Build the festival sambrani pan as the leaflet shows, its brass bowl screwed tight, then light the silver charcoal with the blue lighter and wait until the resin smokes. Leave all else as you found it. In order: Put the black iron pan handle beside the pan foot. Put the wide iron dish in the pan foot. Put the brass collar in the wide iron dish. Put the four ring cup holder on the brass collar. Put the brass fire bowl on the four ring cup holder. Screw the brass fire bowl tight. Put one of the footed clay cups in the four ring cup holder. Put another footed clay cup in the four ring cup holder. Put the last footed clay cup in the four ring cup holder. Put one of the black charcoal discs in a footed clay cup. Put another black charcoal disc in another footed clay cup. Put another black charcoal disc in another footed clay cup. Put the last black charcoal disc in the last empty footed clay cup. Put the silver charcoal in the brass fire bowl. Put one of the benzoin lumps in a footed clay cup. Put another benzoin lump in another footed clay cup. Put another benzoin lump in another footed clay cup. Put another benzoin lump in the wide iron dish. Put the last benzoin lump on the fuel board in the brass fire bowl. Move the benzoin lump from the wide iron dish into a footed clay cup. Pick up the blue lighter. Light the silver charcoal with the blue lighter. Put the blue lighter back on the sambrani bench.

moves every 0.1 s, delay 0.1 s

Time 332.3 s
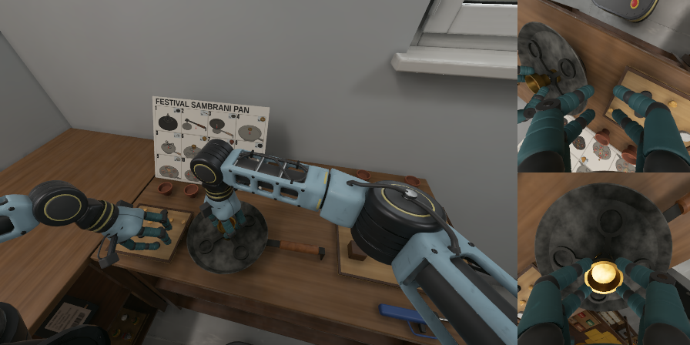C545 R480617321500600499570499429027t519479630i519522631m481523631r481478631e549561288 L439616313544588518412546489023t519519631i519480631m481481631r481520631e376542243 E512545

R501502499i502476490m502476490r502524490
R502502499i502476490m502476490r502524490
R502503499i502476490m502476490r502524490
R501499499i502477490m502476490r502524490
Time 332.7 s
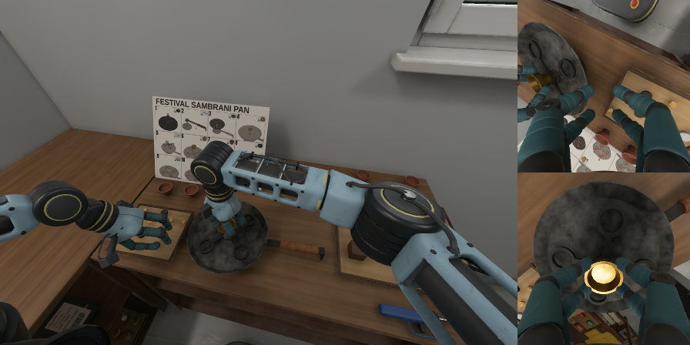C545 R480618321500600499570499429027t519479630i519522631m481522631r481477631e549561288 L439616313544588518412546489023t519519631i519480631m481481631r481520631e376542243 E512545

Ri502477490m502476490r502524490
Ri502477491m502476490r502524490
Ri502477491m502476490r502524490
Ri502477490m502476490r502524490
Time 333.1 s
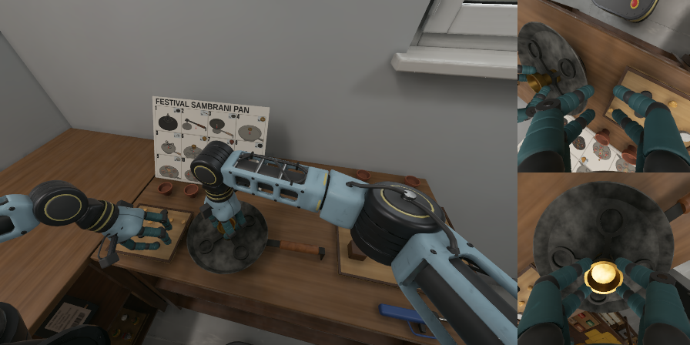C545 R480617321500600499570499429027t519479630i519522631m481522631r481477631e549561288 L439616313544588518412546489023t519519631i519480631m481481631r481520631e376542243 E512545

Ri502477490m502476490r502524490
R502499499500502500500i502477490m502476490r502524490
R502499499500510500500i502477491m502476490r502524490
R502500499500522500500i502477491m502476490r502524490
